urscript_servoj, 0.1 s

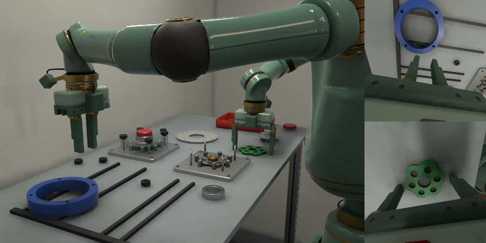R joints 73 38 -98 124 -150 99 -33, 332 -125 832, 0 0 -100, -100 -5 0, 104. L joints 85 55 -77 79 118 -111 54, 542 396 959, 0 0 -100, -8 -100 0, 27. Torso joints 325. Base. Camera 5 981 1195, 45 -86 -24, -89 -46 0
servoj([1.2706, 0.6572, -1.7081, 2.1692, -2.6164, 1.7331, -0.5841]) # right
rq_move(13) # right
servoj([1.4823, 0.9592, -1.3522, 1.3722, 2.0678, -1.9318, 0.9415]) # left
rq_move(193) # left
set_torso([0.325])
set_base([0.000, 0.000, 0.0000])

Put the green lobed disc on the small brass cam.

servoj([1.2680, 0.6526, -1.7090, 2.1637, -2.6174, 1.7317, -0.5834]) # right
rq_move(106) # right
servoj([1.4821, 0.9586, -1.3520, 1.3706, 2.0676, -1.9317, 0.9404]) # left
